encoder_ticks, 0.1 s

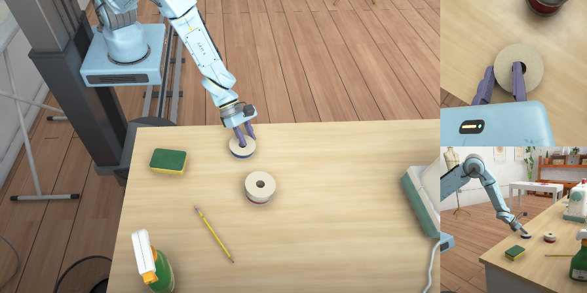R joints 59 50 19 112 -155 42 -60, 469 -458 827, 37 -65 -67, -73 -64 22, 31. Torso joints 495. Camera 380 -993 1501, 2 61 -79, 100 -4 -1
2714,2619,2264,3321,281,2528,1365,31,495

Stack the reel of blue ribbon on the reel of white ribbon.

2713,2601,2261,3322,301,2510,1359,0,495
